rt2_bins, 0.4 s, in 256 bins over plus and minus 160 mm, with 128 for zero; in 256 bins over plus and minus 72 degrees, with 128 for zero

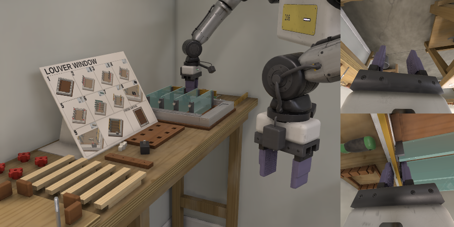R 268 -619 83, -1 0 -100, 55 83 0, 22. L 266 401 160, 0 1 -100, -57 82 1, 52. Base. Camera 527 1003 453, -10 -95 -28, -99 10 0

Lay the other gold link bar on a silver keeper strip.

0 123 127 156 128 128 124 197 128 128 128 128 128 128 114 128 128 128
